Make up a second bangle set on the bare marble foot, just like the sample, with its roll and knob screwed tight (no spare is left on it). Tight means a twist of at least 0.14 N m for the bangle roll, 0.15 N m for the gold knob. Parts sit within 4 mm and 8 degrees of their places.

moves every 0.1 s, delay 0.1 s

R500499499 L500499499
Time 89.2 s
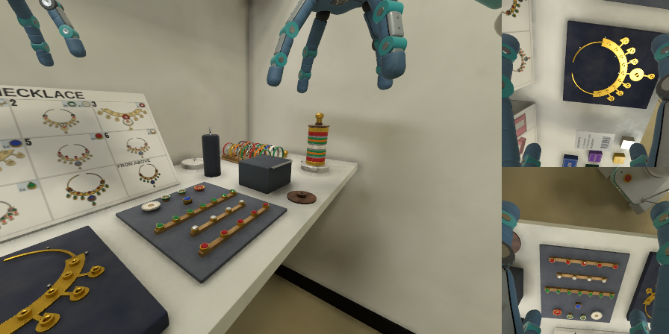C517 R523491311500600500403500474126t500427623i572500623m500572623r428500623e588469314 L429482311500600500597500526126t500573623i573500623m500427623r427500623e386458261 E485516

R506506498500502500500e511499498
R514519496500504500500e524497492
R521529495500506500500e533493487
R525533496500508500500e538491483
R527535496500509500500 L500498499
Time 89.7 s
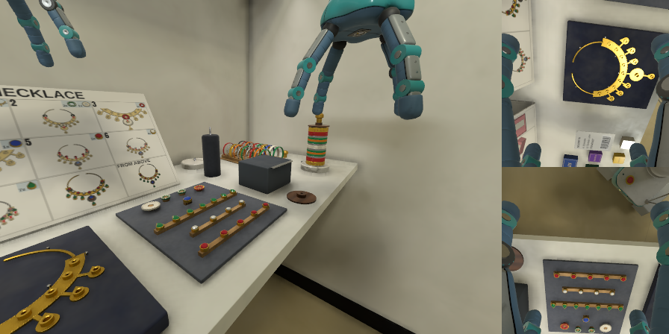C517 R531503310500600500401500483126t500427623i572500623m500572623r428500623e601466309 L429482311500600500597500526126t500573623i573500623m500427623r427500623e386458261 E485516

R528537497500509500500
R528537497500509500500
R528535496500509500500
R525531495500508500500
R522527496500507500500
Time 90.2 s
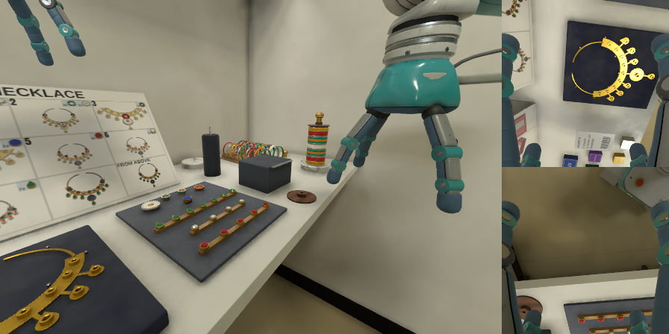C517 R545522308500600500400500498126t500427623i572500623m500572623r428500623e615472301 L429482311500600500597500526126t500573623i573500623m500427623r427500623e386457261 E485516

R514518497500505500500
R506507498
hold
hold
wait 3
R500496499
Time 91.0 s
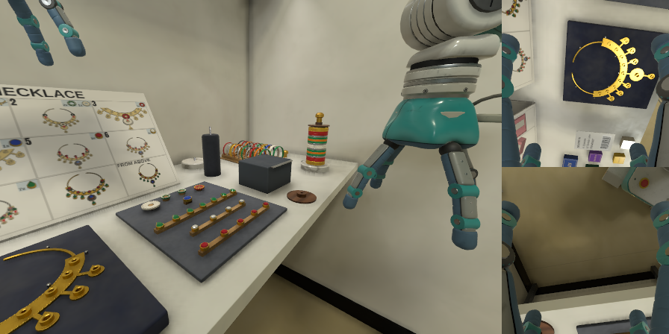C517 R550529308500600500400500504126t500427623i572500623m500572623r428500623e621474296 L429482311500600500597500526126t500573623i573500623m500427623r427500623e386457261 E485516

hold
hold
hold
R499496497e499504501 L501496499e500497500
R498489496e499501501 L501489499e500490499
R499482497e499492499 L500480498e501482498
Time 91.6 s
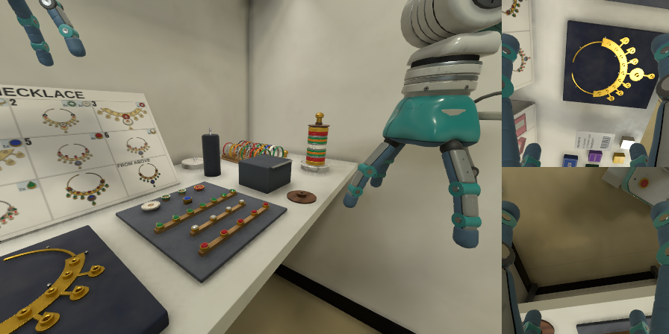C517 R549528307500600500400500504126t500427623i572500623m500572623r428500623e621476296 L429482311500600500597500526126t500573623i573500623m500427623r427500623e386457261 E485516

R500476498e500486499 L500475498e501478498
R500472499e500484499 L500472499e502476499
R500472500e499483499 L501473499e502476499
R500476499e500484499 L501476499e501477499
R500482499e500486499 L500482500e500481499
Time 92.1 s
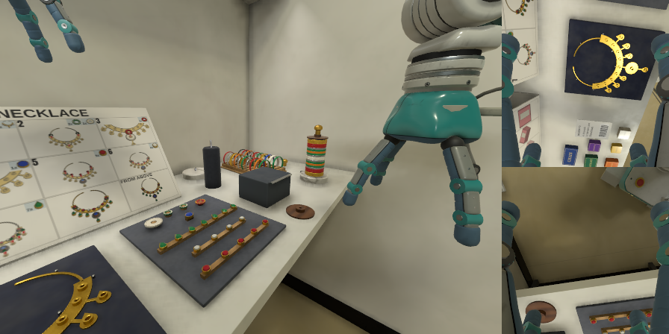C517 R549527307500600500400500504126t500427623i572500623m500572623r428500623e620479296 L429481311500600500597500526126t500573623i573500623m500427623r427500623e387456260 E485516

R500491499e500494499 L500491500e499490499
Re500500499 Le499496498
hold
hold
hold
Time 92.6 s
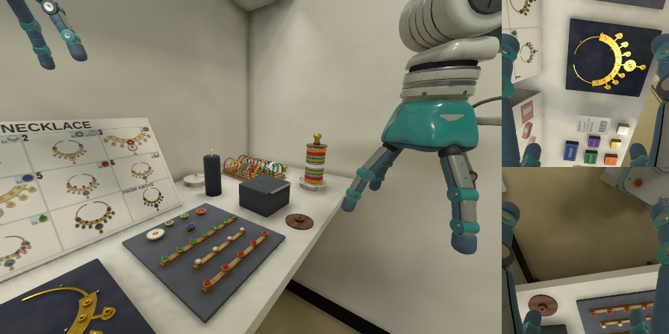C517 R549529307500600500400500504126t500427623i572500623m500572623r428500623e620482296 L429483311500600500597500526126t500573623i573500623m500427623r427500623e387457260 E485516

hold
E488511
E462535
E433563
E414581
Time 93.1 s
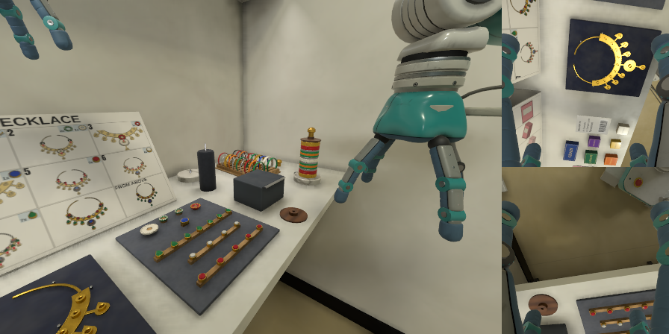C521 R542527311500600500400500495126t500427623i572500623m500572623r428500623e614480306 L422481305500600500594500534126t500573623i573500623m500427623r427500623e384455250 E480521

E416579
E439557
hold
hold
hold
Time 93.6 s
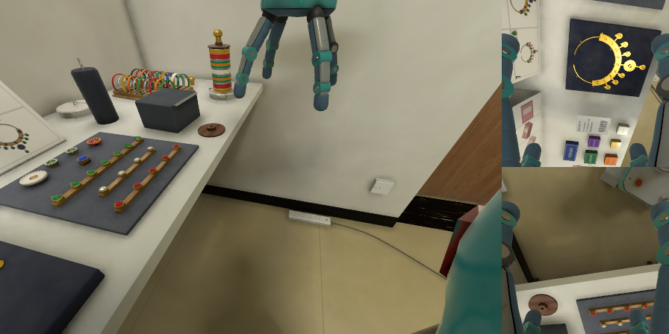C540 R511520322500600500408500462126t500427623i572500623m500572623r428500623e580473342 L400473276500600500577500564126t500573623i573500623m500427623r427500623e383448212 E460540

hold
hold
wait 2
B500500496
B500500487
B500500475
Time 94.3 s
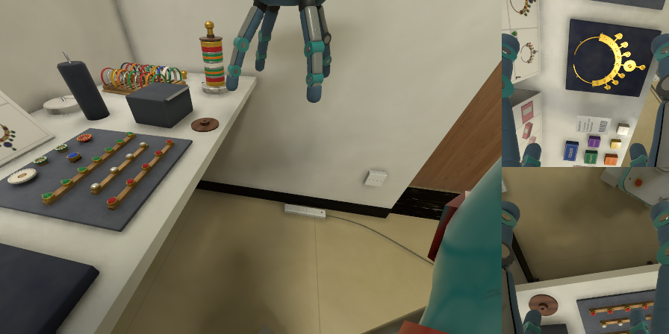C540 R510519322500600500408500461126t500427623i572500623m500572623r428500623e579473343 L400473275500600500576500565126t500573623i573500623m500427623r427500623e383448210 E460540

R502498499 B500499463
L502498500 B500498454
R501499500 B499497445
B499495437
B500493431
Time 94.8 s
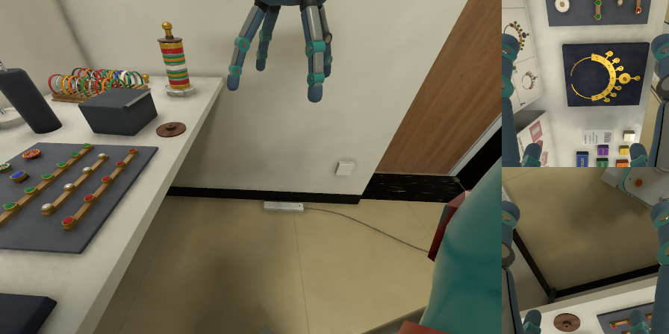C540 R510519322500600500408500461126t500427623i572500623m500572623r428500623e579473343 L400473275500600500576500565126t500573623i573500623m500427623r427500623e383448211 E460540

R501499500 B500491428
L500499501 B500489427
B499486427
L501498500 B499483430
B499480433
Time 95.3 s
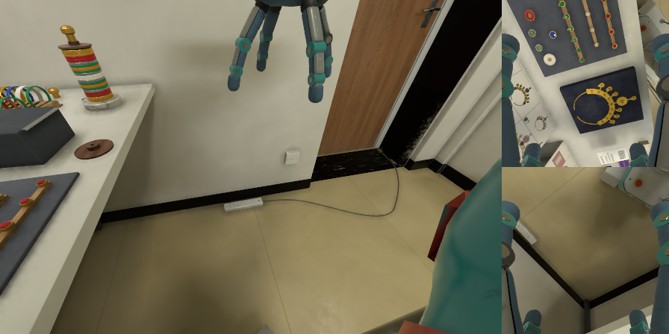C540 R511519322500600500408500461126t500427623i572500623m500572623r428500623e580473343 L400473276500600500576500565126t500573623i573500623m500427623r427500623e383448211 E460540

B499478438
R500498500 B499476446
B498473455
B497471464
B497469469
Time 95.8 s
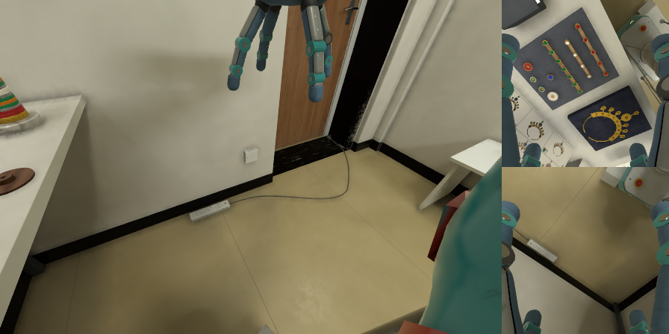C540 R511519323500600500408500461126t500427623i572500623m500572623r428500623e580473343 L400473276500600500576500565126t500573623i573500623m500427623r427500623e383448211 E460540

B497468478
R500499500 L500499499 B497467491
B501466494
B511466488
B524465492
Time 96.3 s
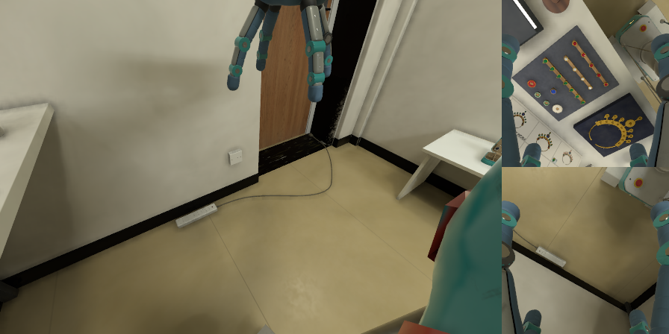C540 R510519323500600500408500461126t500427623i572500623m500572623r428500623e579473344 L400473275500600500576500565126t500573623i573500623m500427623r427500623e382448212 E460540

B535465490
B545466484
L500498499 B552466479
B557465476
B559465474
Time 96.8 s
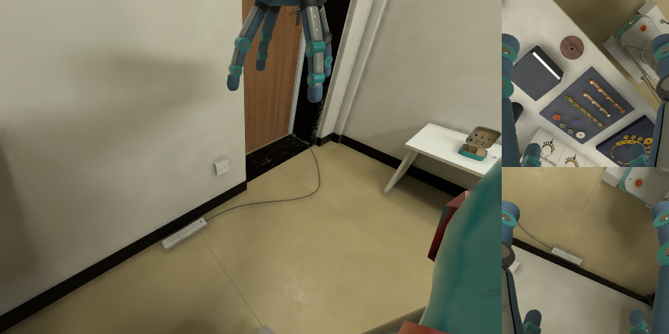C540 R510519323500600500408500461126t500427623i572500623m500572623r428500623e579473343 L400473275500600500576500565126t500573623i573500623m500427623r427500623e383448211 E460540

B558464475
B554464481
B547463487
B538462494
B528461503
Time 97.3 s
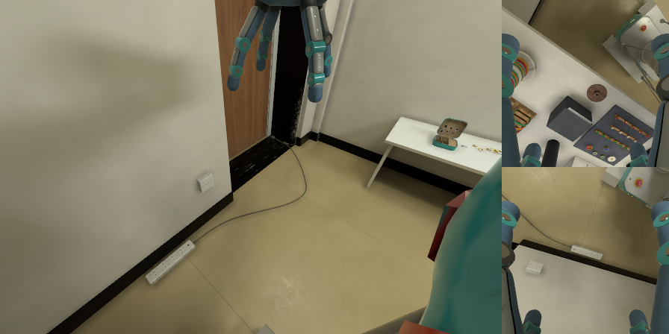C541 R511520322500600500408500461126t500427623i572500623m500572623r428500623e580473342 L400473276500600499576500565126t500573623i573500623m500427623r427500623e385448208 E460540

B516460514
B510460524
L501497496 B515461529
R500499500 B525462539
R497501504 L497502503 B535463560
